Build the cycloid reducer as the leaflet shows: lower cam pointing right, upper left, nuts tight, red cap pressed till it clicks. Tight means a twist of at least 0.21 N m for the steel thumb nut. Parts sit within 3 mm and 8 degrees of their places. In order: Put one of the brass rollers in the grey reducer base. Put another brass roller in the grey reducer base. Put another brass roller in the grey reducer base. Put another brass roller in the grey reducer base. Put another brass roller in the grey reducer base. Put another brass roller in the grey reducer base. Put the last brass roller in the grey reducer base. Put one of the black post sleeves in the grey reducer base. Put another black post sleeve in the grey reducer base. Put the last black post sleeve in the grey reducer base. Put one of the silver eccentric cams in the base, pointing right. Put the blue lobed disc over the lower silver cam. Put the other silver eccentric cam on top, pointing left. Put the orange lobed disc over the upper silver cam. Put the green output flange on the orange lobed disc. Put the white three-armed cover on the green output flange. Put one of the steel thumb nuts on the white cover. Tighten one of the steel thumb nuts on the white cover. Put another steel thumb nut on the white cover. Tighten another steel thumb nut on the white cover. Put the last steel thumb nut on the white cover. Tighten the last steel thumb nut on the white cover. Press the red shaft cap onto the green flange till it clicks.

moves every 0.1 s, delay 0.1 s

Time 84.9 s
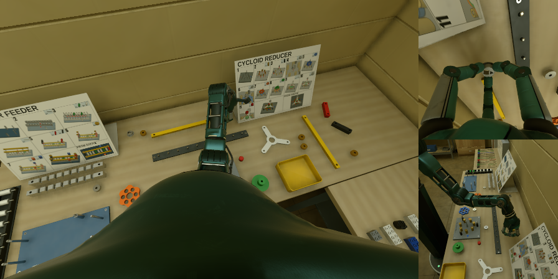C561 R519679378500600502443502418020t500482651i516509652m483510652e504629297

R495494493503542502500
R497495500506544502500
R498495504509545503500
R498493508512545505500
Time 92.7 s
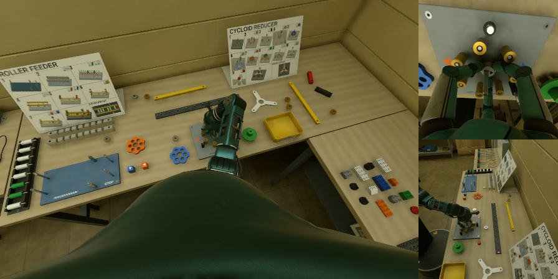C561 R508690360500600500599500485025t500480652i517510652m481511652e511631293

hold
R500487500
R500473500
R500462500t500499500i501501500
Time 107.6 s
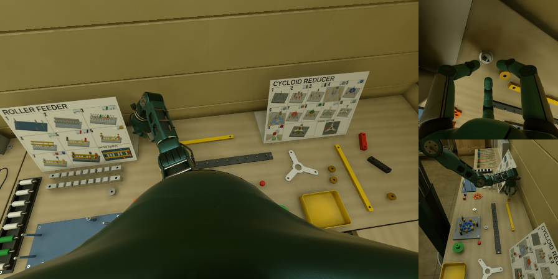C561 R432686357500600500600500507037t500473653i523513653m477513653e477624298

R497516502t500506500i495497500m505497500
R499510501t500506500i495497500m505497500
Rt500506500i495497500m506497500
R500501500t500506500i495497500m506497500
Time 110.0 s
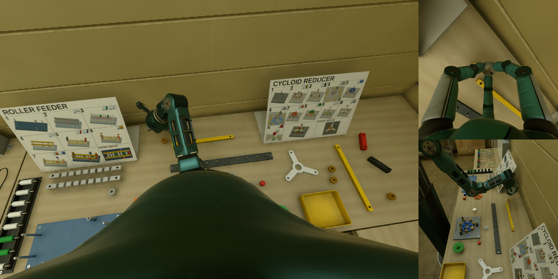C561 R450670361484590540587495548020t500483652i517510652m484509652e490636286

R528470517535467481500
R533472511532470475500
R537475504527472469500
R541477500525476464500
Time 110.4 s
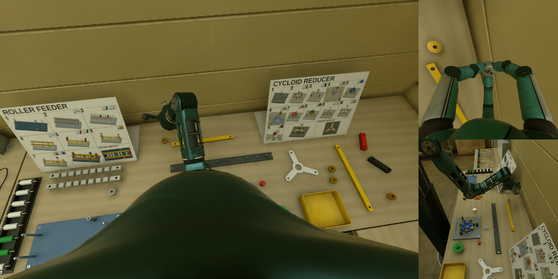C561 R462658368479569570548445569020t500483652i517510652m484509652e494638282

R543478498524479461500m521489487
R546485492517480458500m522489487
R549494486509481455500m522489487
R551505478500481454500m522489487
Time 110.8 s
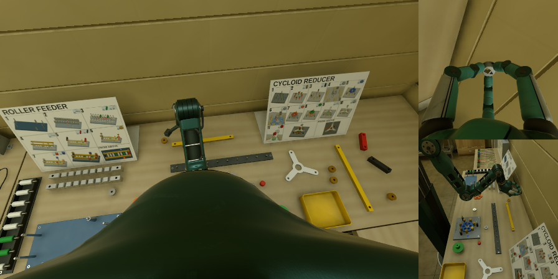C561 R481649367486554583486416552020t500483652i517510652m484509652e496641275

R551514471491481453500m522489487
R552517466486479454500m522489487
R549518462483477458500m522489487
R538520457478478470500m522489487
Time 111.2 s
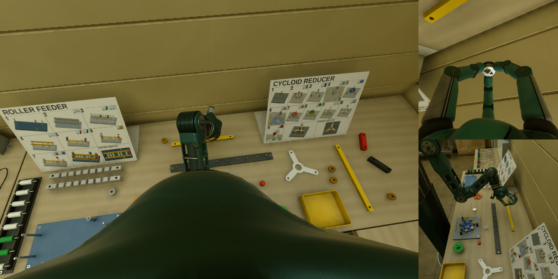C561 R503654356500566576424451543020t500483652i517510652m484509652e498644265

R526522454473481481500m522490487
R519523453471483486500m522490487
R518523451470481488500i478489487m522490487
R519518445469475491500i478489487m522490487
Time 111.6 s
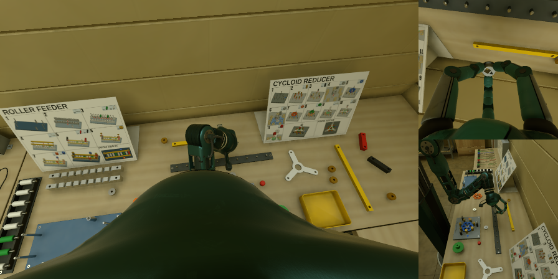C561 R516663336506587548404492526020t500483652i517510652m484509652e500645256

R520512440468469495500i478489487m522490487
R515506447473472499500i478489487m522490487
R508502461481480502500i478489487m522490487
R503501480490489502500i478489487m522490487
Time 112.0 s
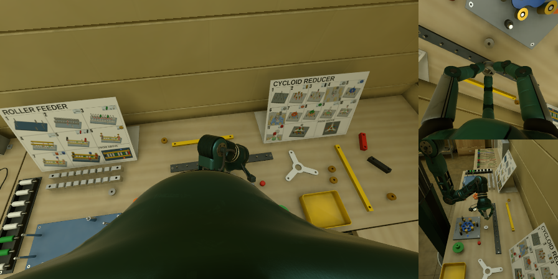C561 R523669311502600509401503487020t500483652i517510652m484509652e500646248

R501501494496496500500i478489487m522490487
Rt500514493i478489487m522490487
Ri478489487m522490487
Ri478489487m522490487 B499500500
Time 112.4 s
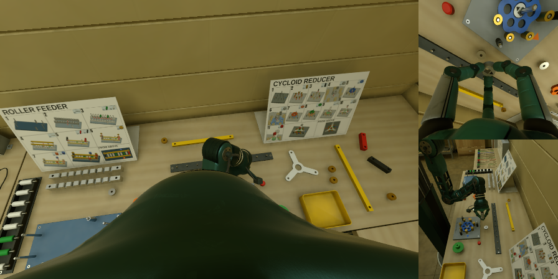C561 R524669306500600500403500478020t500483652i517510652m484509652e500646246

Ri478489487m522490487 B491500500
Ri478489487m522490487 B476500499
Ri478489487m522490487 B460500499
R500498494i478489487m522490487 B450500499
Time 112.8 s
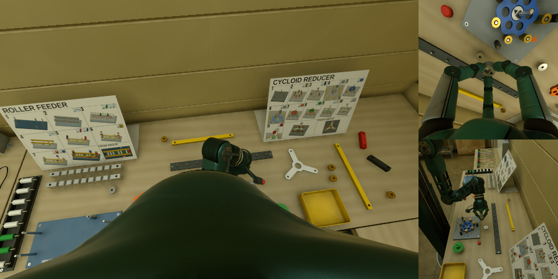C562 R524670305500600499403500478020t500483652i517510652m484509652e501646244

Ri478489487m522490487 B447500499
Ri478489487m522490487 B452500499
Ri478489487m522490487 B464500500
Ri478489487m522490487 B480500500
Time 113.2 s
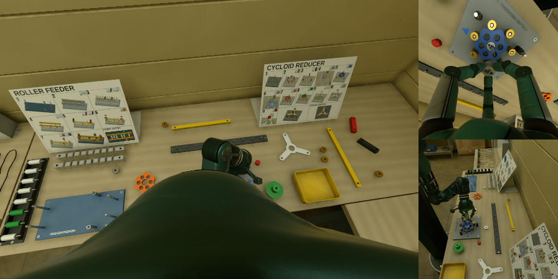C561 R524669307500600500403500478020t500483652i517510652m484509652e500646248

Ri478489487m522490487
Rt500514494i478489488m523490487
Ri478489488m523490487
Ri478489487m523491487
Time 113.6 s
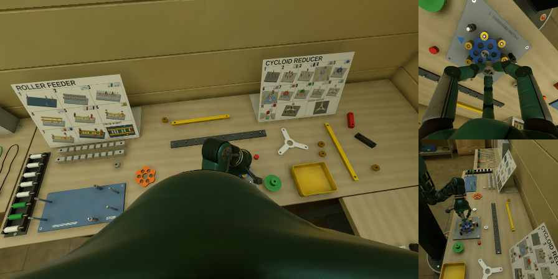C561 R524669306500600500403500478020t500483652i517510652m484509652e500646245

R500499498i478489487m523491487
Ri478489487m523491487
Ri478489487m523491487
Ri478489487m523491487
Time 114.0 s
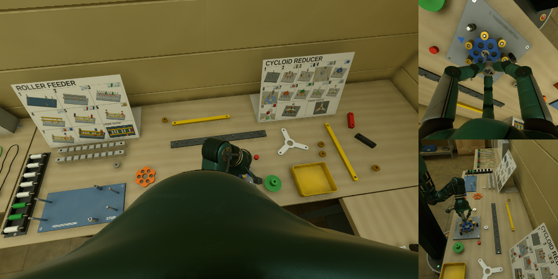C561 R524669306500600500402500478020t500483652i517510652m484509652e500646246

Ri478489487m523491487
Ri478489487m523491487
R500501500i478489487m523491487
R501506501500499500500i478489487m523491487
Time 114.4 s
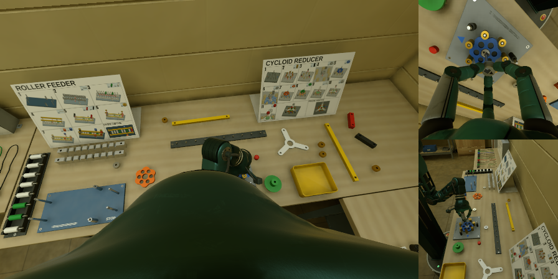C561 R524669306500600500403500478020t500483652i517510652m484509652e500646246

R502512502500497500500i478489487m523491487
R502514501i478489487m523491487
R501514501i478489487m523491487
R500518500i478489487m523491487
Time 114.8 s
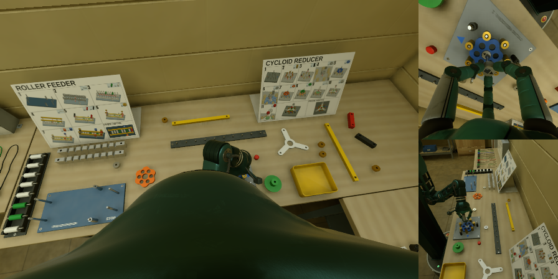C561 R525673306500600500403500475020t500483652i517510652m484509652e500646244

R500522500i478489487m523491487
R500522500i478489487m523491487
R500520500i478489487m523491487
R500516500i478489487m523491487
